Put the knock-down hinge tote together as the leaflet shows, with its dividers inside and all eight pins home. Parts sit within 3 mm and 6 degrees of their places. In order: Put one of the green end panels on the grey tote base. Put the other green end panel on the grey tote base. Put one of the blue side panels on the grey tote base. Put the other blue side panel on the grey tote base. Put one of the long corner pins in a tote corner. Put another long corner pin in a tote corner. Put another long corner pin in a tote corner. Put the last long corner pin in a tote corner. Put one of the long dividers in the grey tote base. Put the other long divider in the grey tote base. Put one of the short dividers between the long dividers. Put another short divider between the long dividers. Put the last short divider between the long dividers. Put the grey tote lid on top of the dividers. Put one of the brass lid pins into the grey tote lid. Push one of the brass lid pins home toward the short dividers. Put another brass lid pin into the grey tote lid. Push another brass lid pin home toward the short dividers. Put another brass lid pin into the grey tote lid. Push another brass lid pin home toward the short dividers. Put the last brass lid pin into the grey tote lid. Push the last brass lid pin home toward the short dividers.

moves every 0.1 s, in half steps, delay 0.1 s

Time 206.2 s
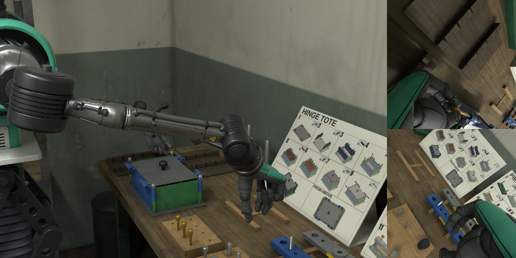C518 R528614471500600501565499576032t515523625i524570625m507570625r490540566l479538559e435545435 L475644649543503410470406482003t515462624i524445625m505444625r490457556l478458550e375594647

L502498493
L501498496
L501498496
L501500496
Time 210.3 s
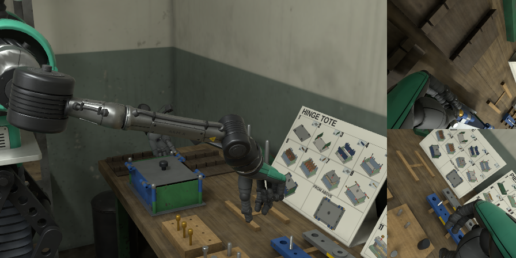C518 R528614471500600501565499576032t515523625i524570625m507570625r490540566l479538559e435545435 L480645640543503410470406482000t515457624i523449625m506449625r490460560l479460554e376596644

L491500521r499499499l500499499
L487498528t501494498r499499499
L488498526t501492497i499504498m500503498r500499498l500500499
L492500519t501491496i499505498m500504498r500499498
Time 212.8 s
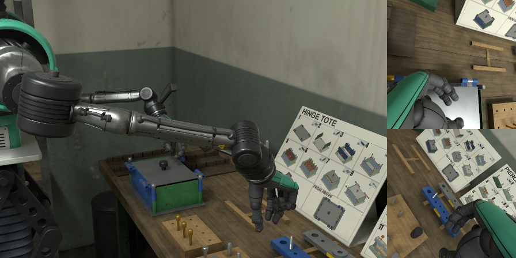C518 R532614462500600501565499576032t515523625i524570625m507570625r490540566l479538559e438547436 L480630602501547412429438466027t515475624i524433625m506432625r490460566l479461559e376595645

L506496426527526485500
L506498428527524485500
L508498426525524485500e537494482
L505498424525524485500
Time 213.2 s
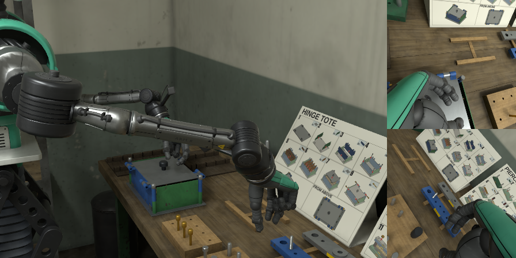C518 R532614462500600501565499576032t515523625i524570625m507570625r490540566l479538559e438547436 L481630587492564424417453470027t515475624i524433625m506432625r490460566l479461559e383595642

L506496426525526485500
L506494426525526485500
L505496424525524485500
L505498424525524485500
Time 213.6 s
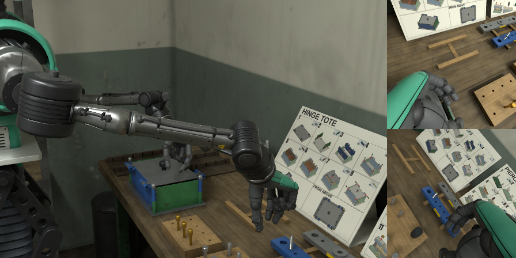C518 R532614462500600501565499576032t515523625i524570625m507570625r490540566l479538559e438547436 L482630571486578439408467479027t515475624i524433625m506432625r490460566l479461559e391594636

L505500424525524485500
L506498426525524485500
L504498427527526485500
L503498425527526485500
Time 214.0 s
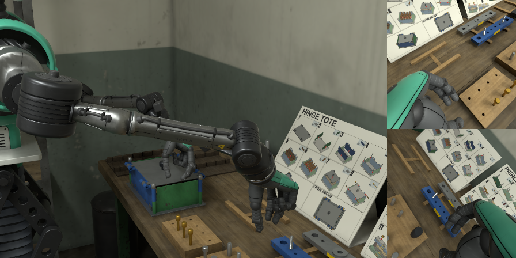C518 R532614462500600501565499576032t515523625i524570625m507570625r490540566l479538559e438547436 L484631556486590458402480491027t515475624i524433625m506432625r490460566l479461559e399592628

L503500425525524485500e539480453
L502506429525524485500
L502514435525526485500
L502524444523524486500e529476461
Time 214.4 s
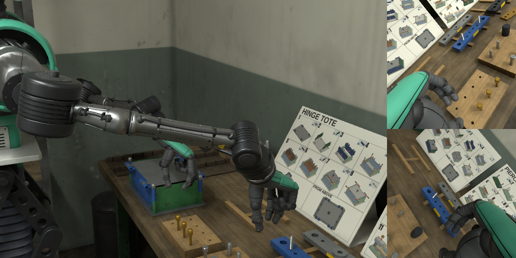C518 R532614462500600501565499576032t515523625i524570625m507570625r490540566l479538559e438547436 L485632541490597479401491508027t515475624i524433625m506432625r490460566l479461559e408589617

L501538456523522486500e525474469
L501542471519520487500e513488472
L499536482514514490500e503500479
L497524490507508494500
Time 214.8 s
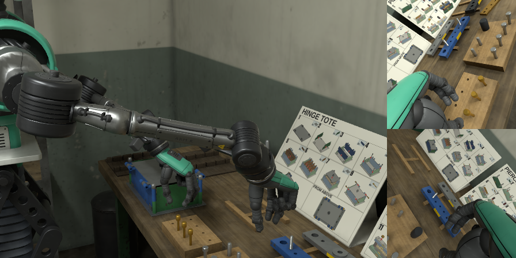C518 R532614462500600501565499576032t515523625i524570625m507570625r490540566l479538559e438547436 L485639532497600497403498524027t515475624i524433625m506432625r490460566l479461559e413584609

L497510497
hold
L501500502500500500500
hold
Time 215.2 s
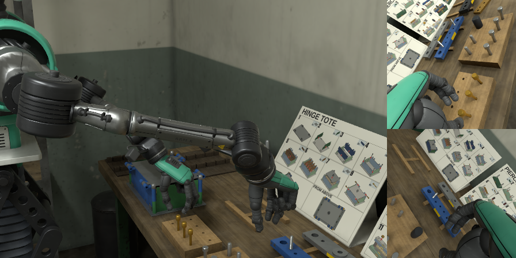C518 R532614462500600501565499576032t515523625i524570625m507570625r490540566l479538559e438547436 L485642531500600500404500527027t515475624i524433625m506432625r490460566l479461559e413585608

hold
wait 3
R502498501
hold
R500500500
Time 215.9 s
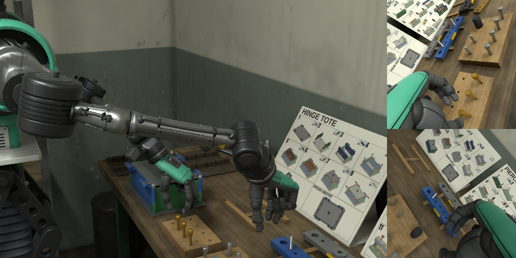C518 R533614462500600501565499576032t515523625i524570625m507570625r490540566l479538559e438547436 L485642531500600500404500527027t515475624i524433625m506432625r490460566l479461559e413585608

hold
hold
L498512501
L496526501
L498528501
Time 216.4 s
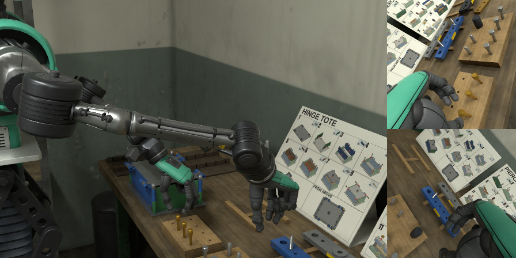C518 R533614462500600501565499576032t515523625i524570625m507570625r490540566l479538559e438547436 L485643531500600500404500527027t515475624i524433625m506432625r490460566l479461559e413585608

L500524500t500498500i500502500m500503500
L500516500t500495500i500504500m500505500
Li500504500m500505500
L500502500t500496500i500504500m500505500
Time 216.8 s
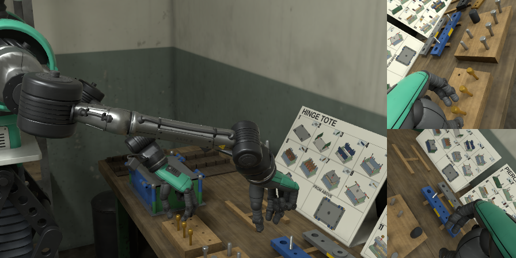C518 R533615462500600501565499576032t515523625i524570625m507570625r490540566l479538559e438547436 L485648531500600500404500527024t515473624i524434625m506434625r490460566l479461559e412587606

Lt500496500i500505500m500505500
Lm500505500
Lt500496500i500505500m500505500
Lt499496500i500505500m500505500
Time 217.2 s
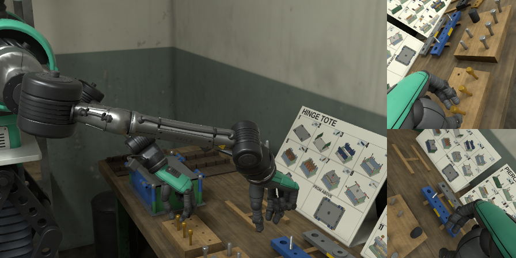C518 R533614462500600501565499576032t515523625i524570625m507570625r490540566l479538559e438547436 L485649531500600500404500527013t516468624i524440625m506441625r490460566l479461559e411587606

Lt499496500i500505500m500505500
Lt500501500i500505500m500501500
Li499506500
Lt500493498i499502499m500504498
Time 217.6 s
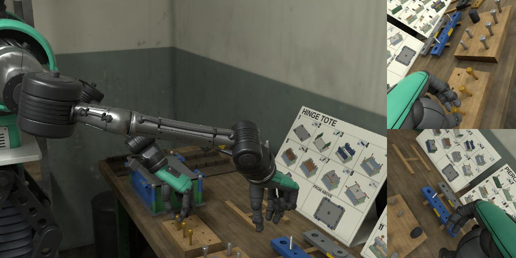C518 R533614462500600501565499576032t515523625i524570625m507570625r490540566l479538559e438547436 L485649531500600500404500527007t515466625i524445626m507444626r490460566l479461559e411587606

Lt501486496i499502498m499506497r500500497l500500498
hold
L498496501i499504499r500500497l501500497
L498488501t500490497i498505498r500500497
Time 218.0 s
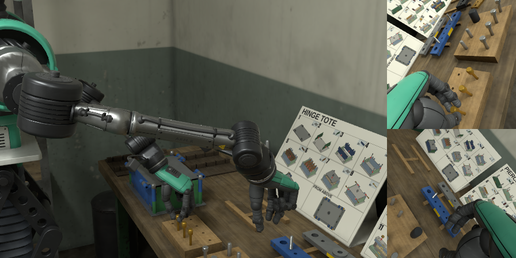C518 R533615462500600501565499576032t515523625i524570625m507570625r490540566l479538559e438547436 L485649531500600500404500527004t515464624i524445625m506445625r490460564l479461558e411587606

L500476500m500506498r500500497l501499498
L499458498r500500497l500500498
L498444499
L498444499m500506497r500500497l500500498e513478511
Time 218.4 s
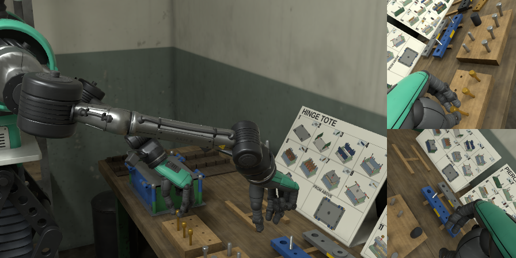C518 R533615462500600501565499576032t515523625i524570625m507570625r490540566l479538559e438547436 L485644531500600500404500527004t515464624i523445625m506445626r490460561l479460555e412586607

L500456500
L500476500
L500492500r499499498l500499498
hold
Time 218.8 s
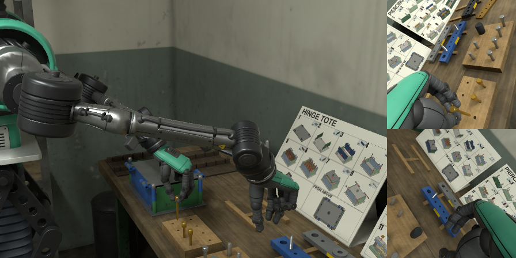C518 R533614462500600501565499576032t515523625i524570625m507570625r490540566l479538559e438547436 L485635531500600500404500527004t515464624i523445625m506445626r491460558l479460553e414583609

hold
L492484517495494503500r500498499l500499499e502490524
L482466536487486507500e501482551
L477454554481480513500e491488568
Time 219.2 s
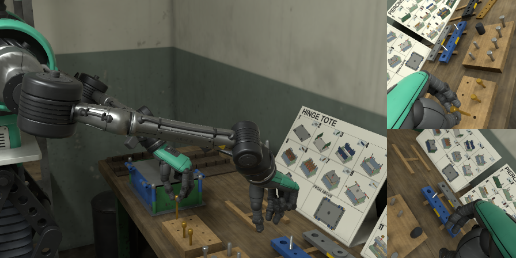C518 R533615462500600501565499576032t515523625i524570625m507570625r490540566l479538559e438547436 L484634531499600499403499526004t515464624i523445625m506445626r490459556l478459551e414582611

L473450563475478517500t500488496i499506498m500507497e477498572
L470452568475476517500t500487496i499507498
L470458568475476517500t500486495m500508496
L470470566475476517500e452522560
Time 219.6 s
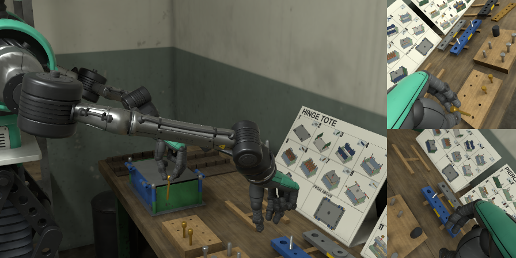C518 R533614462500600501565499576032t515523625i524570625m507570625r490540566l479538559e438547436 L478623543491598482401493511004t515464624i524445625m506445626r490457556l478458551e410581626

L470480566475476517500
L470492566475476517500t500487496
L470498566475476517500
L470502566473476517500
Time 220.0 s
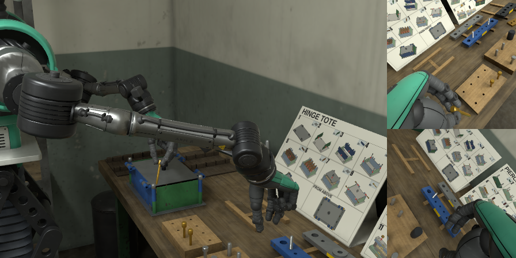C518 R533615462500600501565499576032t515523625i524570625m507570625r490540566l479538559e438547436 L472619556485591462402482495004t515464624i524446625m506445626r490457556l478458551e399585638

L470504566473478515500
L467506564475478515500
L467506564475476517500t499491497i499504498m499506497
L467506564475476517500
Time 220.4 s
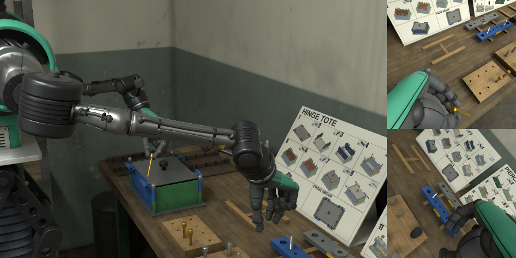C518 R533614462500600501565499576032t515523625i524570625m507570625r490540566l479538559e438547436 L465619569484580443406469483004t515464624i524446625m506445626r490457556l478458551e385588648

L467508564475476515500t499489497i499505498e432490539
L468508566475476515500t499491497i499504498
L466508569475478517500
L464512569475478517500t500491497
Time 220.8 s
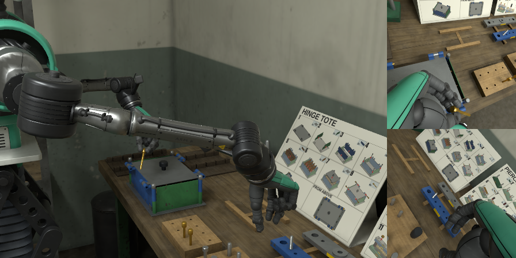C518 R533615462500600501565499576032t515523625i524570625m507570625r490540566l479538559e438547436 L458620583488567426415455473004t514464624i524446625m506445626r490457556l478458551e369587656

L464514567475476515500
L464514567475476515500
L464514569475478515500
L463516572475478515500
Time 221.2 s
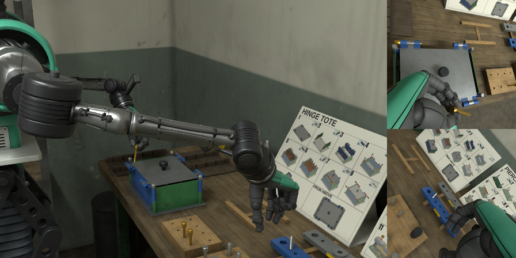C518 R533614462500600501565499576032t515523625i524570625m507570625r490540566l479538559e438547436 L451622597495551414426441469004t514464624i524446625m506445626r490457556l478458551e354582661

L461518572475476515500
L461518572475476517500
L461518572475476517500
L461518572475476515500
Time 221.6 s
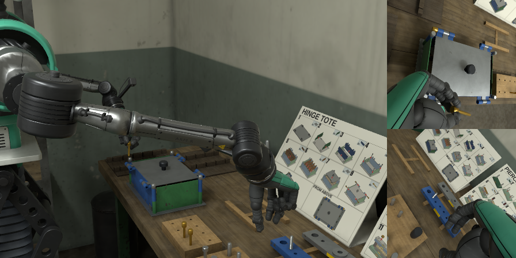C518 R533614462500600501565499576032t515523625i524570625m507570625r490540566l479538559e438547436 L443625612506534406439427469004t514464624i524446625m506445626r490457556l478458551e341575664

L459518573475478515500
L459518571475478515500
L461522566475476515500
L467536556475476515500
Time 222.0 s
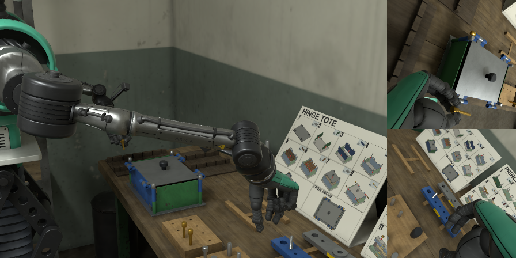C518 R533614462500600501565499576032t515523625i524570625m507570625r490540566l479538559e438547436 L435628627520518404452416474004t514464624i524446625m506445626r490457556l478458551e333567665

L473550540475478515500
L487564514479480514500
L500566492484484510500e510546483
L509548477491490506500e513536486
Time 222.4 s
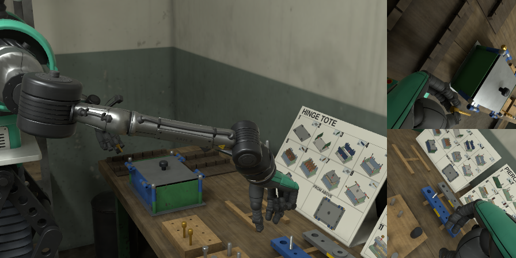C518 R533614462500600501565499576032t515523625i524570625m507570625r490540566l479538559e438547436 L430638636535504406465408483004t514464624i524446625m506445626r490457556l478458551e331570664

L512524474497496503500t501488497i498505499m500507497e511522493
R500500500 L508510481t501487495m500508496
L504502493t500491497i499504499m500506497
hold
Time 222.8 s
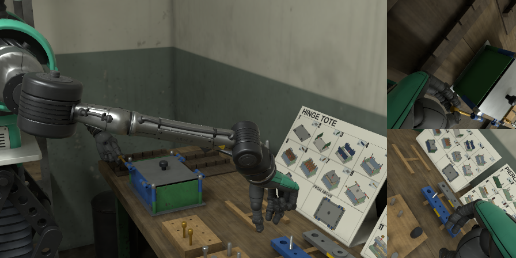C518 R533615462500600501565500576032t515523625i524570625m507570625r490540566l479538559e438548436 L432645632539500408469406486003t515464624i524446625m506445626r490457556l478458551e333576662

hold
L499500498
L501500496
L502500493500498500500
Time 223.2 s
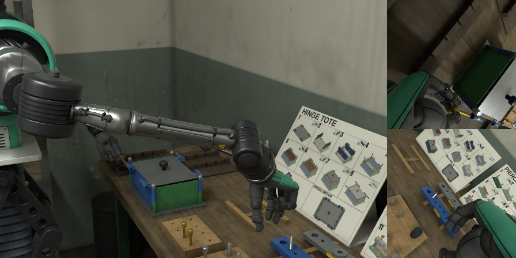C518 R533614462500600501565499576032t515523625i524570625m507570625r490540566l479538559e438547436 L432645632539501408469406486004t515464624i524446625m506445626r490457556l478458551e333576662

L504498493
L504498493502498501500
L502498493
L502500493
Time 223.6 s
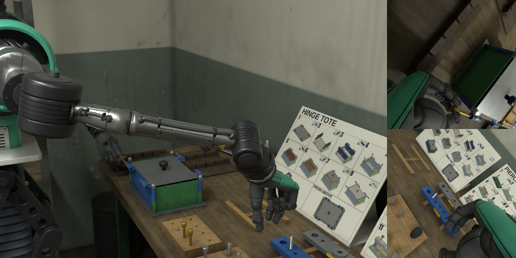C518 R533614462500600501565499576032t515523625i524570625m507570625r490540566l479538559e438547436 L433645630540502409469406485004t515464624i524446625m506445626r490457556l478458551e333576662

L502500493
L502500493
L502500493
L503500495
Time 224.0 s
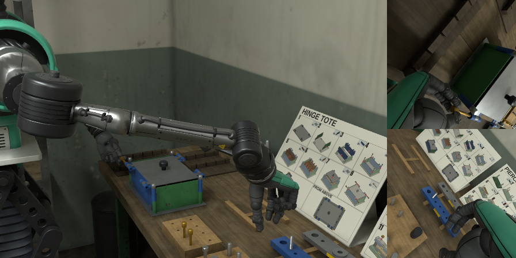C518 R533614462500600501565499576032t515523625i524570625m507570625r490540566l479538559e438547436 L434645629541502409469406484004t515464624i524446625m506445626r490457556l478458551e333576662

L501498498
hold
hold
hold
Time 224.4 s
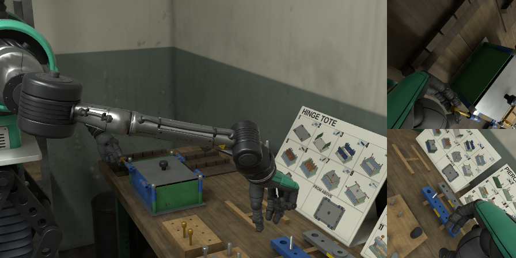C518 R533614462500600501565499576032t515523625i524570625m507570625r490540566l479538559e438547436 L434645628541502409469406484004t515464624i524446625m506445626r490457556l478458551e333576662

L502500493
L507500486
L510498481
L508498481
L507500480
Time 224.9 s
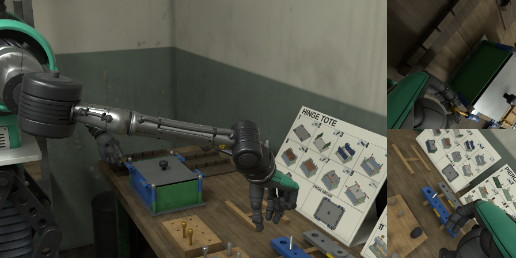C518 R533614462500600501565499576032t515523625i524570625m507570625r490540566l479538559e438547436 L435645626540502409469406484004t515464624i524446625m506445626r490457556l478458551e334577661

L508500481t500493498m500505498
L507498486t500498499i500501499m500502499
Lt500501500i500499500m500499500
L501500498t500501500i500498500
